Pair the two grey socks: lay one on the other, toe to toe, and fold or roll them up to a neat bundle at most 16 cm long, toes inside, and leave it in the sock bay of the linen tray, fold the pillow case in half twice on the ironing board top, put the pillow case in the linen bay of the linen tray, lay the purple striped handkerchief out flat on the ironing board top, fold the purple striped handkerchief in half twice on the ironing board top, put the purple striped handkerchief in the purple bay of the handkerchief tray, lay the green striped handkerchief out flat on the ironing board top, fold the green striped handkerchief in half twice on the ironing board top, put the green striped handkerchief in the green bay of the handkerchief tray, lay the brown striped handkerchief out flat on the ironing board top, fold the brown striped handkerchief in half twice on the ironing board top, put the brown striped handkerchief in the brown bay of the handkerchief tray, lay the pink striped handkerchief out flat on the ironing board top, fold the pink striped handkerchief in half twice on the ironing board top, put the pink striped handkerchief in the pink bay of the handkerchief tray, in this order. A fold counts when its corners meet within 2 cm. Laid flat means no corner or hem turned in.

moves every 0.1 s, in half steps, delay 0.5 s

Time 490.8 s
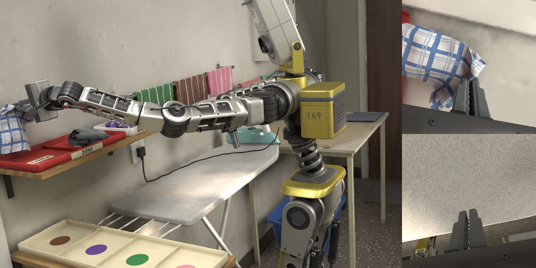C514 R526639742517598488554501584004e586573764 L357546582411514542487401506003e473564565

hold
L500500502500500500500
hold
hold
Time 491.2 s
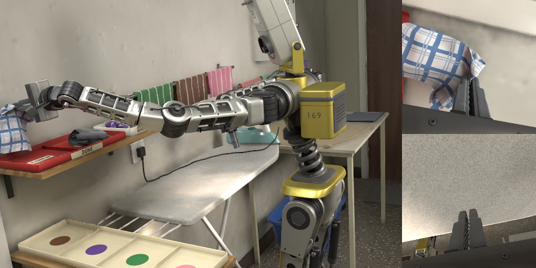C514 R526639742517598488554501584004e586573764 L357546582411514542487401506003e473564565

hold
hold
hold
hold
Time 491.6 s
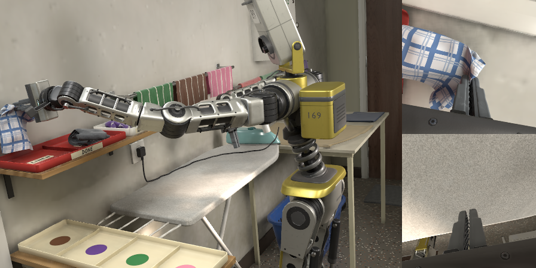C514 R526639742517598488554501584004e586573764 L357546582410514542488401506003e473564565

hold
hold
hold
hold
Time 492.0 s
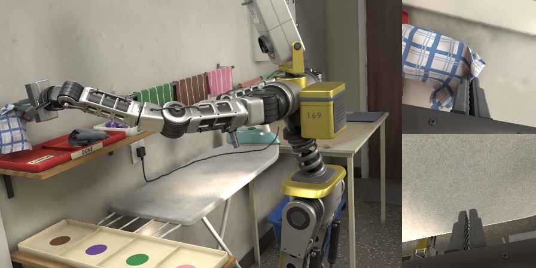C514 R526639742517598488554501584004e586573764 L357546582410514542488401506003e473564565

L499506506498500498500
L500514514497502493500
L503522521496502489500
L507530519492502485500
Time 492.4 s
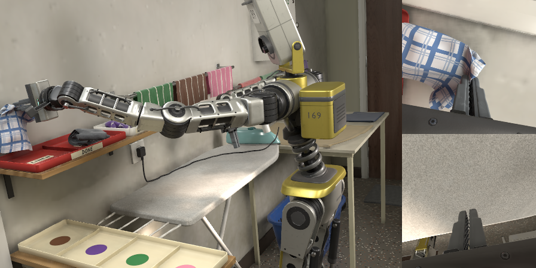C514 R526639742517598488554501584004e586573764 L357546582410514542488401506003e473564565

L509536509491502480500
L512536498491502480500
L518534490491502480500
L521530483491502480500
L523526481492502483500
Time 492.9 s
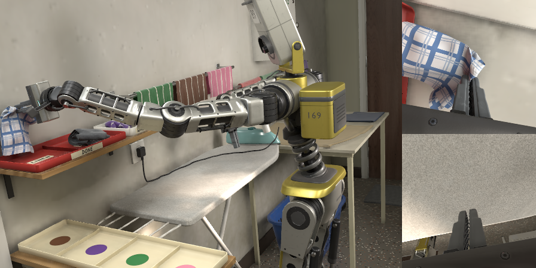C514 R526639742517598488554501584004e586573764 L358550585412521543481402509003e473564566

L523526479492502485500
L523528481492502485500
L521526483492502487500
L521528483494500487500
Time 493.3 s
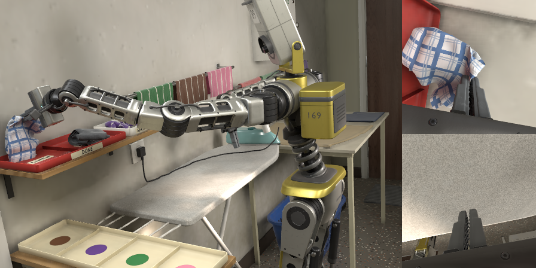C514 R526639742517598488554501584004e586573764 L361557585417537542467407517003e474563565

L519530483496500489500
L519532483494502489500
L519534483494502487500
L521532483494502487500
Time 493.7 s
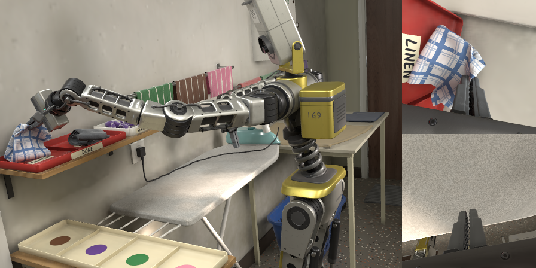C514 R526639742517598488554501584004e586573764 L366563580422548540457413522003e475563561

L523530483494502487500
L523530483492502485500
L523530481490502484500
L523528481490502482500
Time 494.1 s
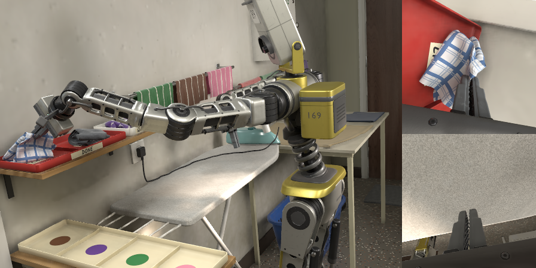C514 R526639742517598488554501584004e586573764 L370570576427557539450418527003e477565558

L523526483490502482500
L518520489492502487500
L511516492495500491500
L507508493
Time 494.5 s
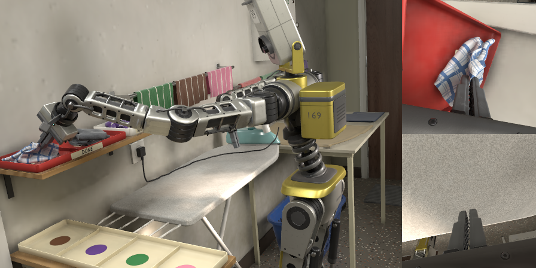C514 R526639742517598488554501584004e586573764 L375577573434566536442425532003e479565556

L503502496498500498500
L500500500
hold
hold
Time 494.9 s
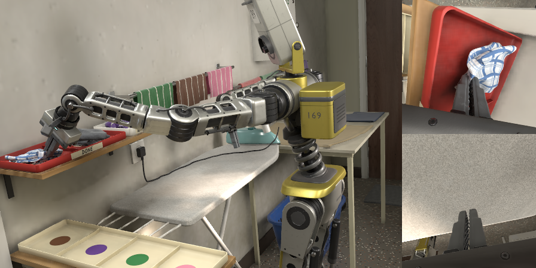C514 R526639742517598488554501584004e586573764 L379582569442575533435434537003e479565556

L502488498
L507472497500498500500
L513460496
L517452492500498498500
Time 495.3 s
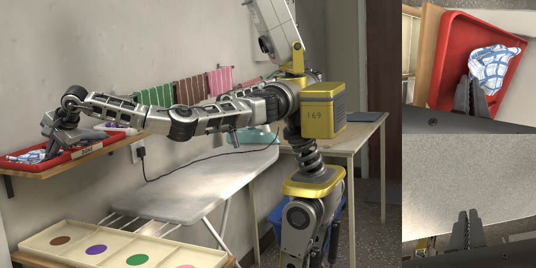C514 R526639742517598488554501584004e586573764 L380582569444576532434435538003e478565556

L522450491498498498500
L523452493498496498500
L526458492e510482487
L528460490498498498500
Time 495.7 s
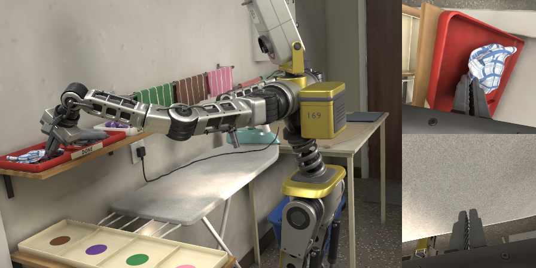C514 R526639742517598488554501584004e586573764 L381578568443576531434435537003e479563556

L530460488498498498500
L532460489498498498500
L534464487501498496500
L536468487501498496500
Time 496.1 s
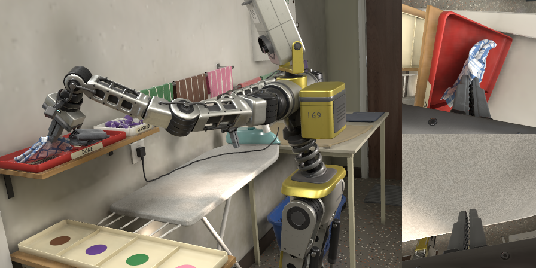C514 R526639742517598488554501584004e586573764 L385568566443577530432436536003e480559555

L541472484497496495500
L545476480497496493500
L547482483497496493500
L547488485497496493500
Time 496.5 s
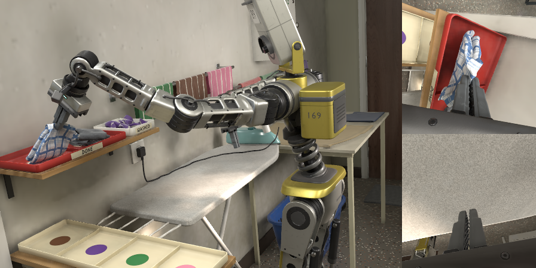C514 R526639742517598488554501584004e586573764 L392559564444578528431437535003e482557552

L538492489497498493500
L525494494
L512496498
L504500501500500498500
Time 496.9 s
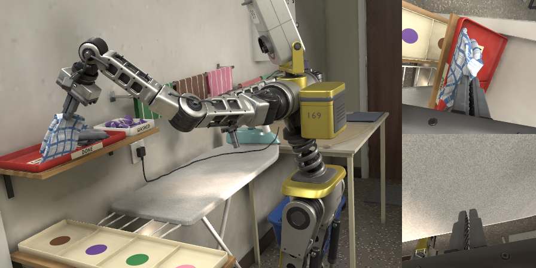C514 R526639742517598488554501584004e586573764 L402553560446580526427440534003e485557549

hold
hold
L500500500
hold
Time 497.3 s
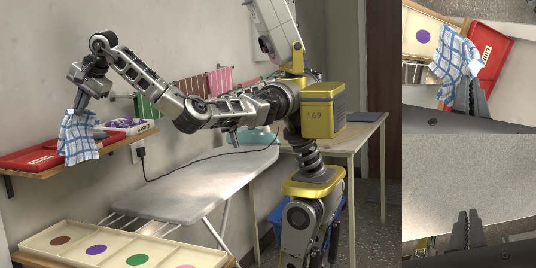C514 R526639742517598488554501584004e586573764 L409551558448582523425443534003e487558547

hold
hold
hold
hold
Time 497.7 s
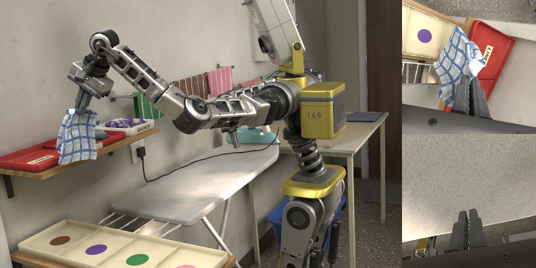C514 R526639742517598488554501584004e586573764 L409551558449583523425444534003e487558547

hold
hold
hold
hold
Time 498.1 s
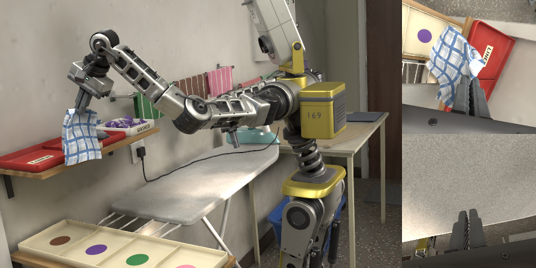C514 R526639742517598488554501584004e586573764 L409551558449583523425444534003e487558547

hold
hold
hold
hold
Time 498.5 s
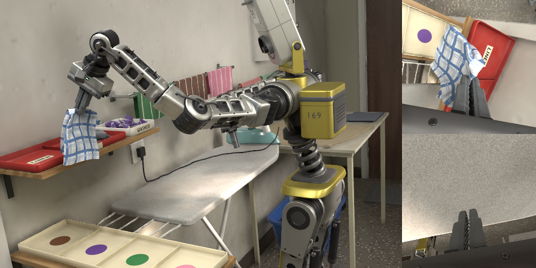C514 R526639742517598488554501584004e586573764 L409551558449583523425444534003e487558547

hold
hold
hold
hold
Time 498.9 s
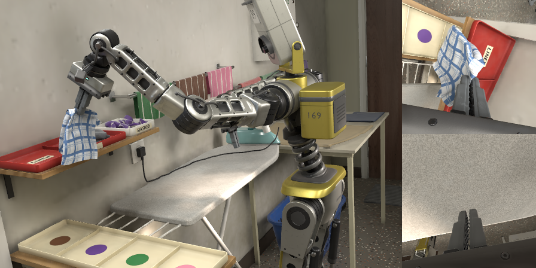C514 R526639742517598488554501584004e586573764 L409551558449583523425444534003e487558547

hold
hold
hold
hold
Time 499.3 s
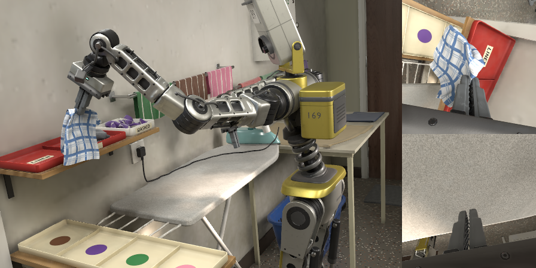C514 R526639742517598488554501584004e586573764 L409551558449583523425444534003e487558547

hold
hold
hold
hold
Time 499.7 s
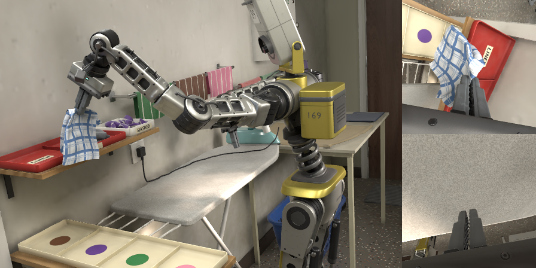C514 R526639742517598488554501584004e586573764 L409551558449583523425444534003e487558547

hold
hold
hold
hold
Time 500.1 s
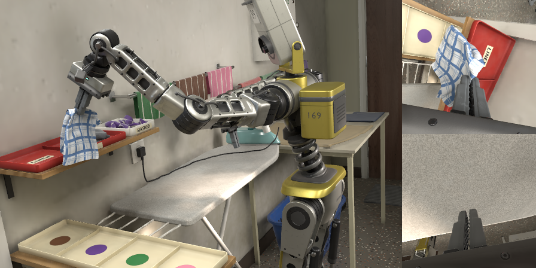C514 R526639742517598488554501584004e586573764 L409551558449583523425444534003e487558547

hold
hold
hold
hold
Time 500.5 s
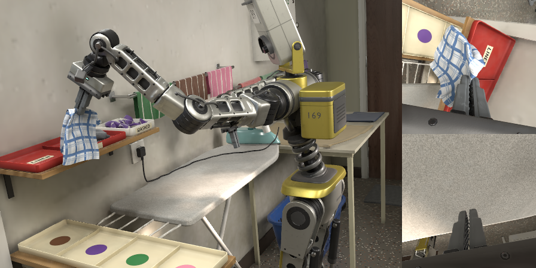C514 R526639742517598488554501584004e586573764 L409551558449583523425444534003e487558547

hold
hold
hold
hold
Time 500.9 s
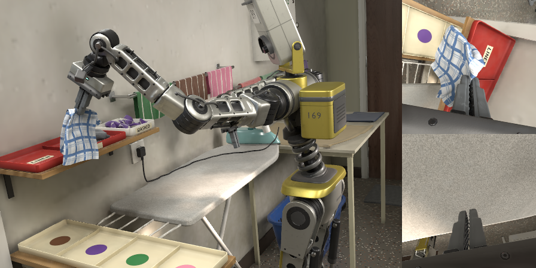C514 R526639742517598488554501584004e586573764 L409551558449583523425444534003e487558547

hold
L498510502
L493520505500498500500
L487530508502498502500
L484536512501498504500
L480536511501498504500
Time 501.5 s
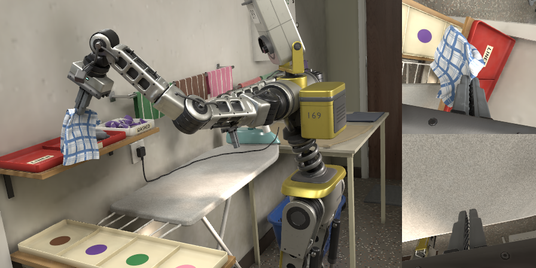C514 R526639742517598488554501584004e586573764 L409551558449583523425444534003e487558547

L474532512501498504500
L468526513503498505500
L465520515503498507500
L463516515503500509500
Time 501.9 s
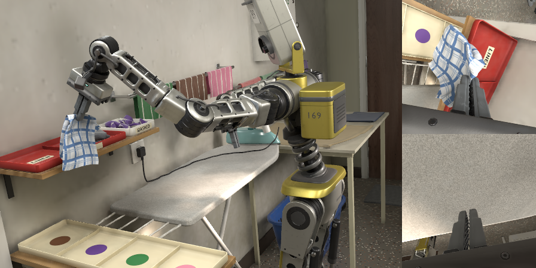C514 R526639742517598488554501584004e586573764 L407557560447582523425442533003e489561544

L463514515503500509500
L463514515505498509500
L463514517505498509500
L463516515503498509500
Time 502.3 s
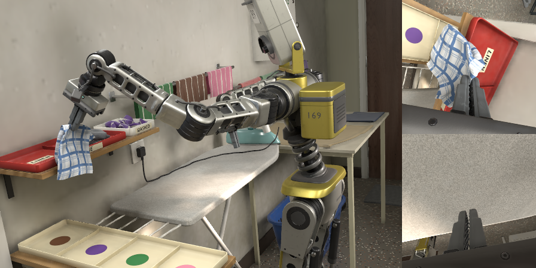C514 R526639742517598488554501584004e586573764 L400563563444579524427439531003e489563544

L463518517503500509500
L463520517503500509500
L463520515503500509500
L463518517503500509500e490498513
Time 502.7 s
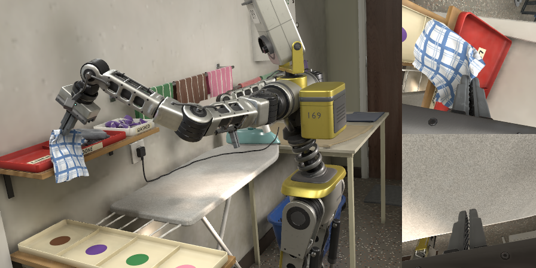C514 R526639742517598488554501584004e586573764 L392566566439575526431433528003e487563546

L461516518505500509500
L461512516505500509500
L463510517503500509500
L463510517503500509500
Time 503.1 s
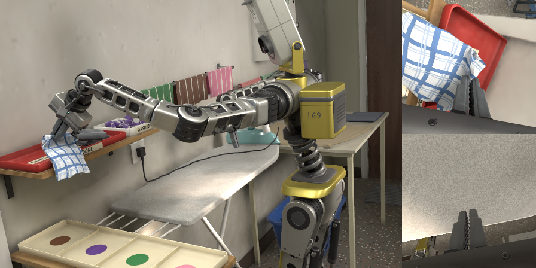C514 R526639742517598488554501584004e586573764 L384571570434570527435429527003e484564549

L461510518505498509500
L457508518505498509500
L455506518502500510500
L459506518502500510500
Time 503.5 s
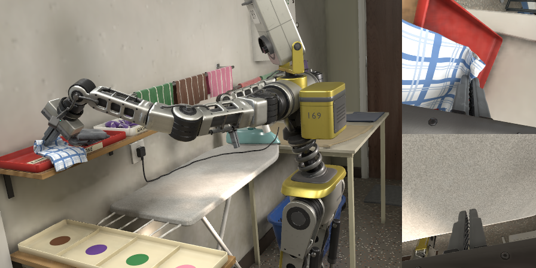C514 R526639742517598488554501584004e586573764 L375574574430565529440424525003e481564553

L465506515503500509500
L472502512503500507500
L480500509503500505500
L489500504
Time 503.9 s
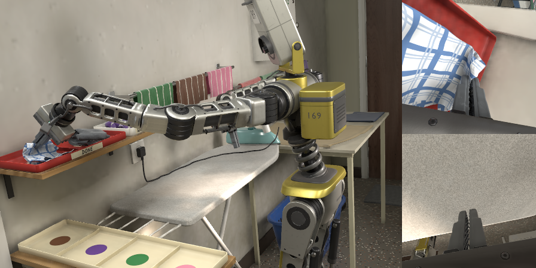C514 R526639742517598489554501584004e586573764 L366576578426560531445420523003e475564561

L496498499500498502500
L500498500
hold
hold
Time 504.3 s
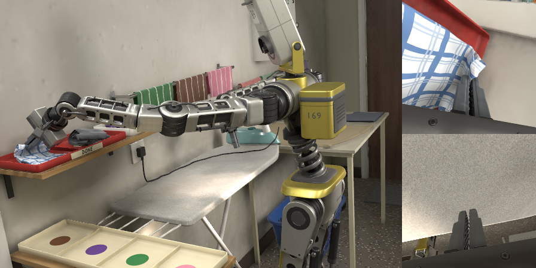C514 R526639742517598488554501584004e586573764 L359577581423555532449417521003e472563569

L500500500500502500517
L496496499502502502531
L487488504503498509500
L483482508504494513500
